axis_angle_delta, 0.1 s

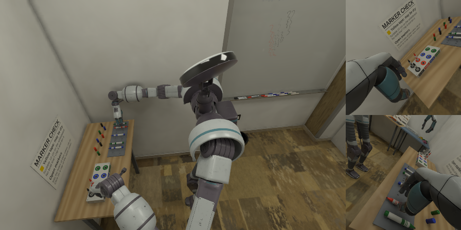R 647 -502 872, 0 0 -100, -2 100 0, 27, tips 22 34 153, 34 81 155, 9 81 154. L 581 227 1044, 0 0 -100, -94 34 0, 40, tips 21 -28 153, 34 -88 154, 9 -88 154. Base. Camera 189 689 2056, -1 -72 -69, -100 6 -5

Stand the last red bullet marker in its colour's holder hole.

right position: 0.1 -0.3 -3.1; rotation: -0.41 -0.91 0.00 0.5; gripper: 2.6; thumb: 0.0 0.1 0.0; index: 0.0 -0.1 0.0; middle: 0.0 -0.1 0.0
left position: 0.0 0.0 0.1; gripper: 4.0; thumb: 0.0 0.0 0.0; index: 0.0 0.1 0.0; middle: 0.0 0.1 0.0
base: 0.0 0.0 0.0
